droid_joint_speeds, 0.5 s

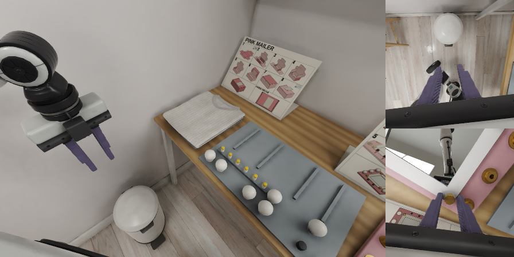R joints 42 79 -58 74 -93 73 -165, 389 -598 46, 0 0 -100, 37 93 0, 34. L joints 102 77 -93 133 98 -94 -64, 320 303 224, 0 0 -100, 86 -51 0, 36. Torso joints 376. Base. Camera 148 19 585, 67 16 -73, 23 -97 0

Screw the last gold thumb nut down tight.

[0.01, -0.01, 0.00, -0.01, 0.00, 0.01, -0.03, 1.00, 0.00, 0.00, 0.00, 0.00, 0.00, 0.00, 0.00, 0.72, 0.000, 0.000, 0.000, 0.000]
